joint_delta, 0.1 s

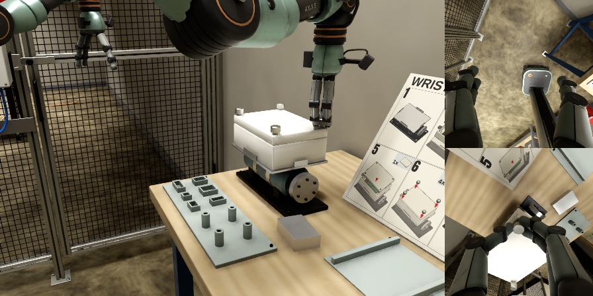R joints 26 24 74 22 -101 163, 540 -416 177, 0 0 -100, -99 -17 0, 9, tips 0 -16 145, 12 8 146, -12 12 146. L joints 28 9 87 9 -115 90, 547 297 242, 0 0 -100, 0 -100 0, 126, tips 0 75 145, 12 -74 147, -12 -74 147. Torso joints 932. Base. Camera -179 -666 384, 77 54 -34, 57 -82 -1

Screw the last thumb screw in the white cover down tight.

R499500503500498509491t500508497i500495498m500493497 L500500500501500500500 B500500500
